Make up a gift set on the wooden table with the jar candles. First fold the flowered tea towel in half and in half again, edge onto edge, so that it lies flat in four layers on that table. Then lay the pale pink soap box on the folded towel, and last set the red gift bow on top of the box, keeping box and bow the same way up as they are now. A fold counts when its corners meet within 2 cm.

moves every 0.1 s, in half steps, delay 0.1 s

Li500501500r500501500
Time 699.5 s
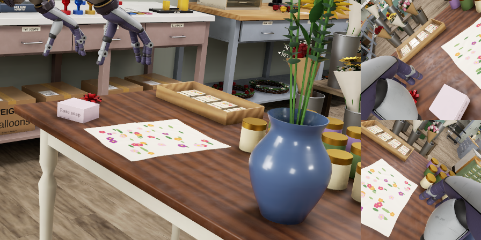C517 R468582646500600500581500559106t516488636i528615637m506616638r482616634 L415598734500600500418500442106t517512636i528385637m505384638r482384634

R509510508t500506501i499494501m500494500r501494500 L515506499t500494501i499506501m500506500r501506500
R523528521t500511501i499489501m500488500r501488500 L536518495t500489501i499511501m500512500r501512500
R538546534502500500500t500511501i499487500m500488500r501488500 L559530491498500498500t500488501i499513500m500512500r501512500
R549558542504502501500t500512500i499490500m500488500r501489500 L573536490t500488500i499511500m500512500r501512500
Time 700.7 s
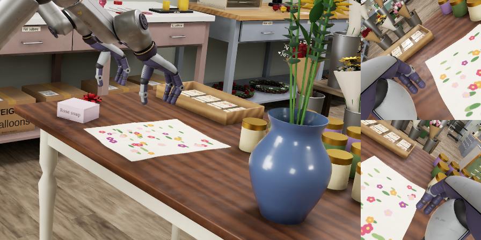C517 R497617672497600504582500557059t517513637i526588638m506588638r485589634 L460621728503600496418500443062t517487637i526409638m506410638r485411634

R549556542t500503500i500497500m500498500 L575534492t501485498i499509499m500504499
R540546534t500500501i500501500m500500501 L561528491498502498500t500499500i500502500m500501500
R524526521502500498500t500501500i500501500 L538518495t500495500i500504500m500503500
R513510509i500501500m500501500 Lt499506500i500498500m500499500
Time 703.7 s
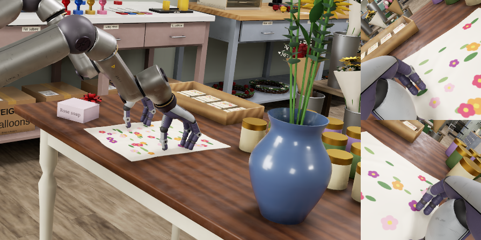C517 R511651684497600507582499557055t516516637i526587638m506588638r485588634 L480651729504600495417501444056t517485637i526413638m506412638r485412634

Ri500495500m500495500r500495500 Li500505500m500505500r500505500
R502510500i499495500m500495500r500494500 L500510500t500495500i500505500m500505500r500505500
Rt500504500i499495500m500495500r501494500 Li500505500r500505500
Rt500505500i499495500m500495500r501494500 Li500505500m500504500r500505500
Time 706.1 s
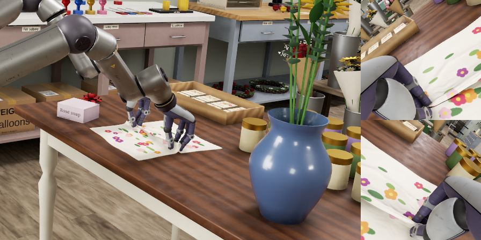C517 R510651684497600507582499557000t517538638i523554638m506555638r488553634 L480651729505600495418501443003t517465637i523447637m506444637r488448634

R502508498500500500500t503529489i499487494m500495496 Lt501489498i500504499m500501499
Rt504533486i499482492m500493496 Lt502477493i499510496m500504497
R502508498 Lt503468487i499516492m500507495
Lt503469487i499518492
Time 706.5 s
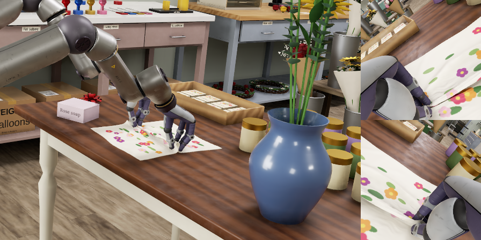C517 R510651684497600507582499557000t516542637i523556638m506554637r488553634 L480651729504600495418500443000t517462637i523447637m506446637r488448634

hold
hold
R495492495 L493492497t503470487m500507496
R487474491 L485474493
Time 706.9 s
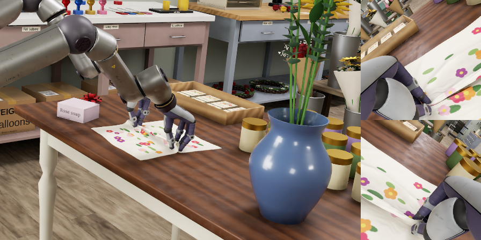C517 R510651684497600507582499557000t516543637i523556638m505554637r488553634 L479651729504600494418500443000t517460636i523446638m505448636r488448634

R482452488t504531486 L478452488m500507497
R474440485 L472440485
R465432481 L465432481
R459430478 L459430478
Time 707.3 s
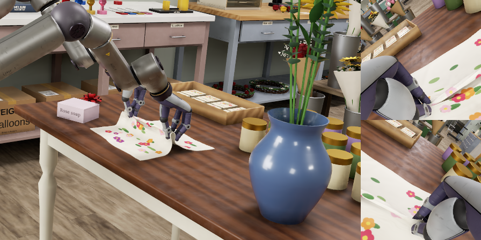C517 R506641681497600507582498557000t516543637i523556638m506554637r488553634 L475641726504600494418500443000t517460637i523446638m506449637r488448634

R456430475 L456430475m500507496
R450432472 L452432472
R448438472 L450438472
R444440471 L447440469
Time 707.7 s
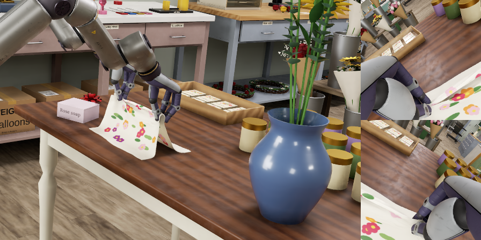C517 R496626676497600507582498557000t516543637i523556638m506554637r488553634 L465626720504600494418500443000t517460637i523446638m506449637r488448634

R441448468 L443446469
R437454466 L440454464
R434462463 L434462463
R430470460 L430468460
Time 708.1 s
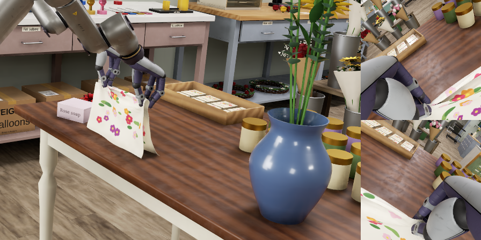C517 R483614668498600507582498557000t516543637i523556638m505554637r488553634 L452615713504600495418501443000t517460637i523446638m506449637r488448634

R430480460 L430480462
R428488460 L428486460
R435494465 L436492463
R443496469 L445496469
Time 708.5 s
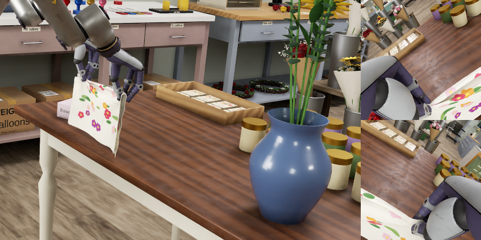C517 R467610659498600507582498557000t516543637i523556638m505554637r488553634 L436610704504600495418501443000t517460637i523446638m506449637r488448634

R454498475 L456498475
R467500481 L469498482
R483502491 L483500491
hold
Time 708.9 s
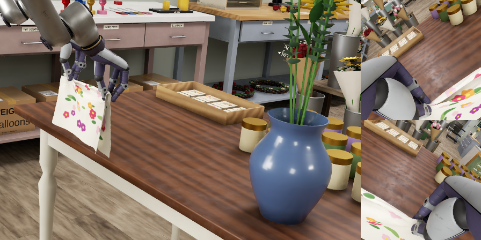C517 R460609655498600507582498557000t516543637i523556638m506554637r488553634 L429609700504600495418500443000t517460637i523446638m506449637r488448634

L500500500
R500500500
hold
R502500500 L502500500
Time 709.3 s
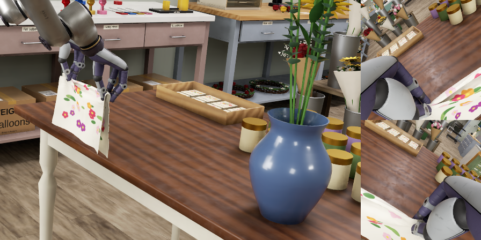C517 R459609655497600507582499557000t516543637i523556638m505554637r488553634 L428609699504600494418500443000t517460637i523446638m505449637r488448634

R515506509 L515506509
R531514520 L531514520
R543522529 L543522531
R550526534 L550524534
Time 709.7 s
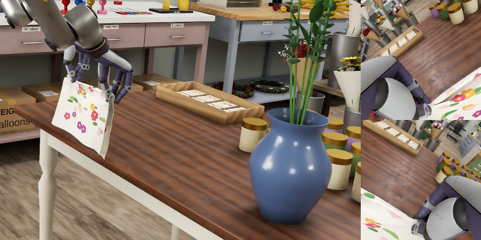C517 R464612657497600506582499557000t516543637i523556638m505554637r488553634 L433611702504600494418500443000t517460637i523446638m506449637r488448634

R554528537 L554528537
R554530535 L552532535
R552534535 L552536535
R550538534 L550538534
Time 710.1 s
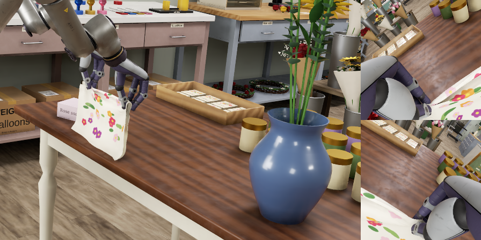C517 R475618665497600506582499557000t516543637i523556638m506554637r488553634 L444618710503600494418499443000t517460637i523446638m506449637r488448634

R549540532 L548540534
R549540532 L548542534
R547540531 L547542531
R547542531 L545542531
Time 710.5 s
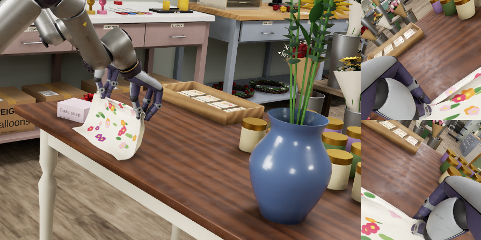C517 R485627672497600506582499557000t516543637i523556638m506554637r488553634 L454627717503600494418499443000t517460637i523446638m506449637r488448634

R547542529 L545542531
R549544532 L547544531
R549542532 L547542531
R545536531 L545538531
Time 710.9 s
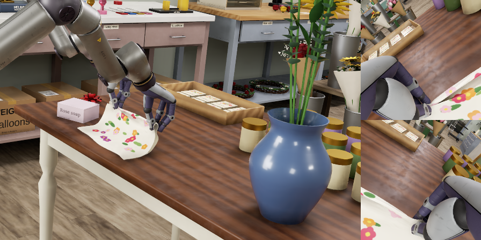C517 R497638680497600506582499557000t516543637i523556638m506554637r488553634 L466638725503600494418499443000t517460637i523446638m506449637r488448634

R540530526 L540530526
R532520523 L531522520
R520510514 L518510512
R507502505
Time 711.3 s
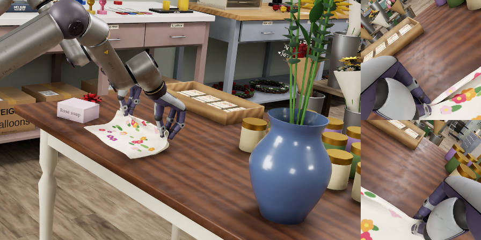C517 R503643685497600507582499557000t516543637i523556638m505554637r488553634 L472643729503600494418499443000t517460637i523446638m506449637r488448634

hold
L500500500
hold
hold
Rt503527489i499485494m500496498r500502500 Lt502474490i499515493m500504497r500497500
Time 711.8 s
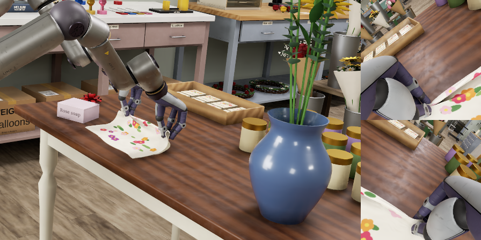C517 R503643685497600507582499557000t516543637i523556638m505554637r488553634 L472643729504600494418500443000t517460637i523446638m505449637r488448634

Rt501505497i500504500m500511501r499512501 Lt501492496i500497500m500488501r499489501
Rt500481501i502524501m500525502r497530501 Lt499517501i502474502m500467504r497471502
Rt501470501i503531500m500529501r497534501 Lt499528501i503466500m500464502r497470501
Rt500467501i502525499m500520500r498522499 Lt499531501i503470499m500476499
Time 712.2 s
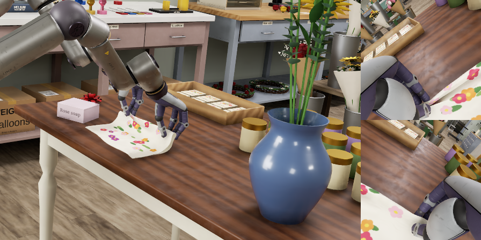C517 R503643685497600507582499557030t517530637i525576640m506576639r486579636 L472643729504600494418500443032t517472637i525425640m505421640r486423636

Rt500482499i501515498m500514499 Lt500517500m500488498r499492498
Rm500508499r500504498 Lr499492498
Rt500499500 Lt500501500
Rm500502500
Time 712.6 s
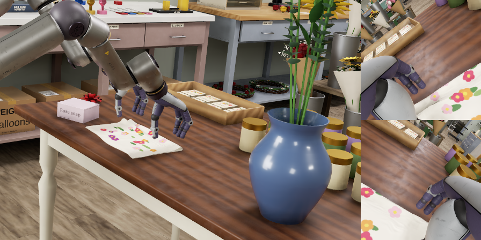C517 R503643685497600507582499557062t516512637i526591638m505590638r485590634 L472643729504600494418500443063t516488637i526409638m506409638r485410634

Rr500501500 Lr500499500
hold
hold
R500492500 L500492500500502500500
R500474500500498500500 L500476500500504500500
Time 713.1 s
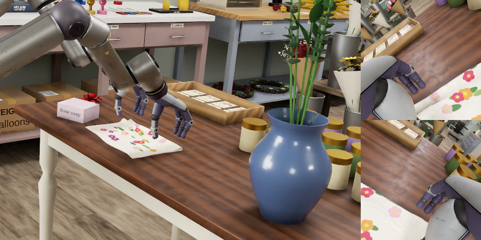C517 R503643685497600507582499557062t516512637i526591638m506591638r485591634 L472643729504600494418500443063t516488637i526409638m505409638r485409634

R496464499498492502500 L500466498502510500500
R491470496498484502500 L503472494504516503500
R484478497498478502500 L505480493503522505500
R485480495498478502500 L506482491503524505500
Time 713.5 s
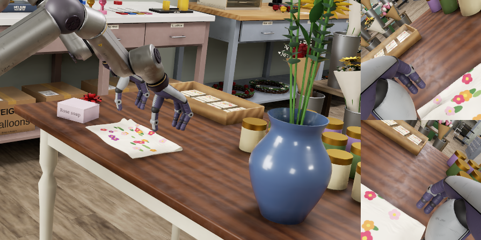C517 R502636684496600506577500563062t516512637i526591638m505591638r485591634 L473637729502600496413500451063t516488637i526409638m505409638r485409634

R480484498500476500500 L503486494503524505500
R478490496500474498500 L503490494499524504500
R478494496500472498500 L505492497497526504500
R479496494500472498500 L505494495497528504500
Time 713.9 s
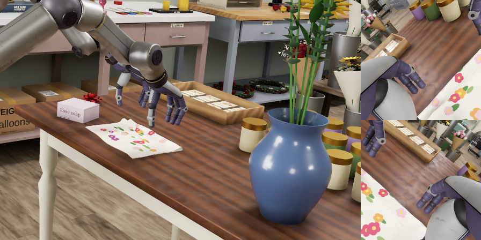C517 R498634683495600505564499577062t516512637i526591638m505591638r485591634 L474634728498600496405497468063t516488637i526409638m505409638r485409634

R479498494500472498500 L503496493498528502500
R481496494500472498500 L502496492498528500500
R478496496498470500500 L501496494498528498500
R478498496498470500500 L501496494499528496500
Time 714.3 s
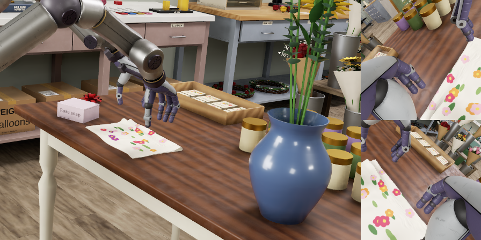C517 R493632682496600504547498588062t516512637i526591638m506591638r485591634 L474633726497600495401497488063t516488637i526409638m505409638r485409634

R476498495500468500500 L502496492501532494500
R471496492500460500500 L504496489503540494500
R465494491498450500500 L507494485503548494500
R461494492498446500500 L507494485503554496500
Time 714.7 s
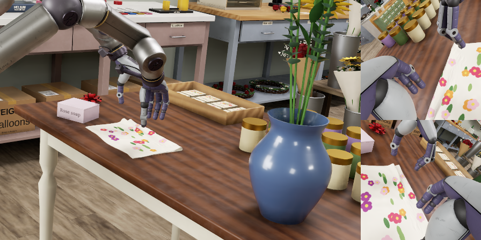C517 R487632681496600503521498598062t516512637i526591638m506591638r485591634 L475632725500600496401501514063t516488637i526409638m505409638r485409634

R459496492498444500500 L507492485502558498500
R459496490498444500500 L507494485502558500500
R460494488498444500500 L507494487502558500500
R459494490500444500500 L507496487502556498500
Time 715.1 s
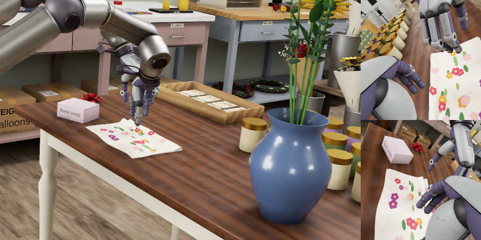C517 R479630679496600500480499598062t516512637i526591638m505591638r485591634 L477630721501600498416501554063t516488637i526409638m506409638r485409634

R461496490498448500500 L504496489502550498500
R469498492498458500500 L504496491502542500500
R478498496498470502500 L503498494502532500500
R488500498498484502500 L503500496
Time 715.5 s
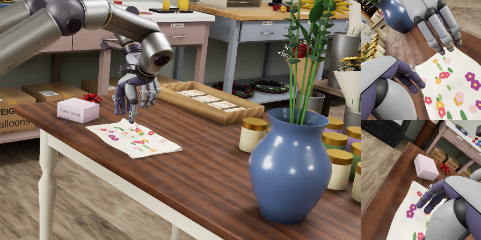C517 R471629677497600499447500585062t516512637i526591638m505591638r485591634 L478629719501600500439501580063t516488637i526409638m505409638r485409634

L500500500500504502500
R500500498500500500500
hold
hold
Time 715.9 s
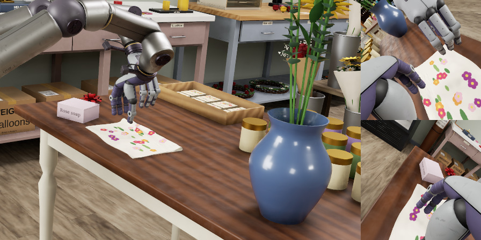C517 R470629677497600498443500582062t516512637i526591638m506591638r485591634 L478629719501600500443500582063t516488637i526409638m506409638r485409634

R497506506 L505506495
R488524522500498500500 L520524481500498498500
R476542538500496500500 L533544468501496496500
R473552544500496500500 L536552462502494498500
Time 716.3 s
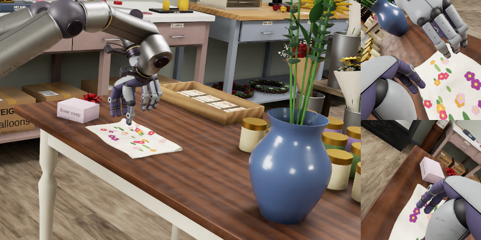C517 R468634681497600498442500582062t516512637i526591638m506591638r485591634 L482634715502600500442501581063t516488637i526409638m506409638r485409634

R476552540500496500500 L535552466502496498500
R481556533 L530554473501496496500
R485554524502498500500 L520556481
R492550511 L512550488
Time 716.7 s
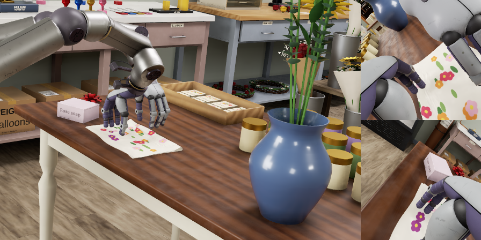C517 R464644688497600498441500580062t516512637i526591638m505591638r485591634 L488644710503600501440501580063t516488637i526409638m505409638r485409634

R499542504 L505544495
R500526502 L502526500
R500514500 L500514502
R498512500 L500510500
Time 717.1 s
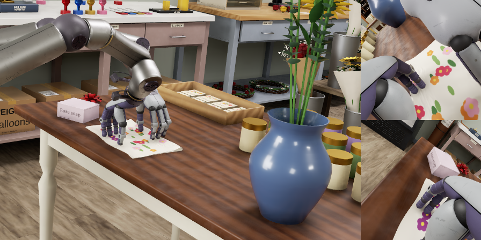C517 R463651689497600498441499580063t517512637i526591638m506590638r485591634 L489651709504600501439501580063t517488637i526409638m505409638r485409634

R500510500 L500510500
R500508500
L500510500500500500500t500499500
hold
Rt499502500m500501501
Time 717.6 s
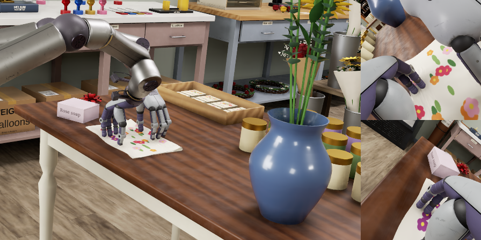C517 R463651689497600498440500580063t517511637i526591638m506590637r485591634 L489652709504600502439500580063t517489637i526410638m506409638r485409634

hold
Lt499498500
Rt499505500i500496500m500497500r500496500 Lt500495500i500504500m500504500r500504500
R500506498i500495500m500495500r500495500 Li500505500m500505500r500505500
Ri500495500r500495500 Lt500495500m500505500r500505500
Rt500505500i500495500m500495500r500495500 Lt500495500i500505500m500505500r500505500
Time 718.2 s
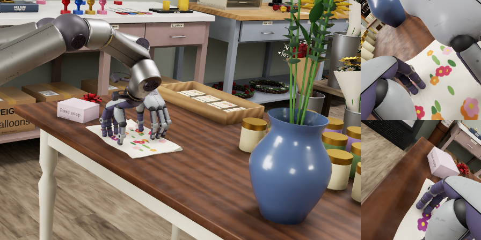C517 R463651689497600499440500580058t516513637i526587638m506588638r485587634 L489651709504600502439501580059t517487637i526412638m506413638r485413634

Ri500495500m500495500r500495500 Lt500495500i500505500m500505500r500505500
Rt500505500i500495500m500495500r500495500 Lm500505500r500505500
Rt500505500i500495500m500495500r500495500 L498510502t500495500i500505500m500505500r500505500
Rt500505500i500495500m500495500r500495500 Lt500495500i500505500m500505500r500505500
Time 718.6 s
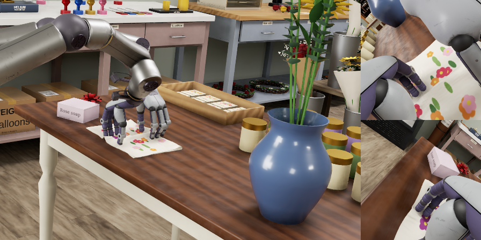C517 R463651689497600499440500580050t516515637i525581638m506582638r485581634 L489651709504600502439501580052t516485637i525416638m505418638r485419634

R498508500t500505500i500495500m500495500r500495500 Lt500495500m500505500r500505500
Rt500506500i500495500m500495500r500495500 Lt500495500i500505500m500505500r500505500
Ri500495500m500496500r500495500 Lt500495500m500505500r500505500
Rt501506500i500495500m500496500r500495500 Lt500495500i500505500m500505500r500505500
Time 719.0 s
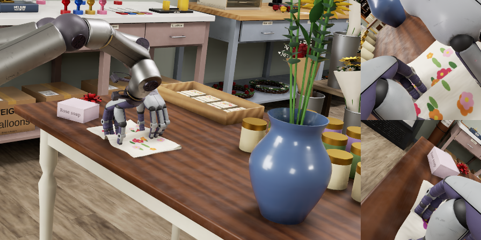C517 R463651689497600498441500580042t516518637i525575638m506577637r486575634 L489651709504600502439501580043t516482637i525421638m505424638r486425634

Rt501507500i500495500m500496500r500495500 Lt500494500i500505500m500505500r500505500
R498506500t501507500i500495500m500496500r500495500 Lt500494500m500505500r500505500
Rt501508499i500495500m500496500r500495500 L498510500t500494500i500505500m500505500r500505500
R498508500t501508499i500495500m500496500r500495500 Lt501494500i500505500m500505500r500505500
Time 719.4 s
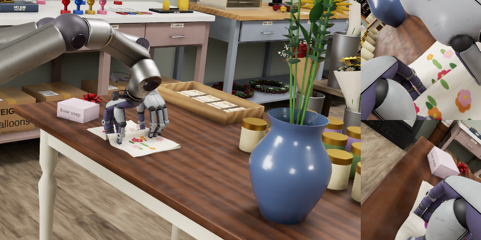C517 R463651689498600498440500580034t516521637i524570638m505573637r487570634 L489651709504600502439501580035t516478637i525425638m505429638r487430634

Rt501507500i500495500m500496501r500495500 Lt501494500i500505500m500505500r500505500
Ri500495500m500496500r500495500 Lt501493500i500505500m500505500r500505500
Rt501505500i500495500m500496500r500495500 Lt500493500i500505500m500505500r500505500
Rt500507500i500495500m500495500r500495500 Lt500493500i500505500m500505500r500505500
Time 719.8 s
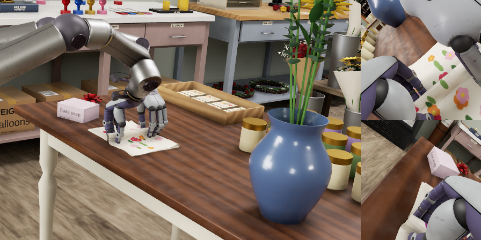C517 R463651689497600499440500580021t516527637i523563638m505567637r487563634 L489651709504600502439501580023t516472637i524431638m505435638r487437634

Rt500508500i499495500r500495500 Lt500493500i500505500m500506500r500505500
Rt501507500i499495500m500496501r500495500 Lt501493500i500505500m500506500r500505500
Rt501508500i499494500m500496501r500495500 L500510500t501492500i500505500m500506500r500505500
Rt501508499i499494499m500495500r500495500 Lt501492499i500505500m500506500r500505500
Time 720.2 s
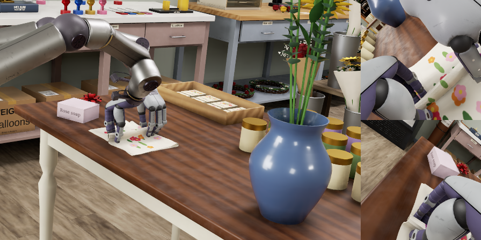C517 R463651689497600498440500580010t516533637i523557638m505562638r488557634 L489651709504600502439501580011t516466638i523437638m506442638r488443634

R498506498t501508500m500495500 Lt500491499i500505500m500505500
Rt501508499m500495500 Lt500492499i500505500
R498508500t501502499m500495500 Lt500493499i500505499
R498508500t501507498m500499499 Lt500497499i499506499m500502499
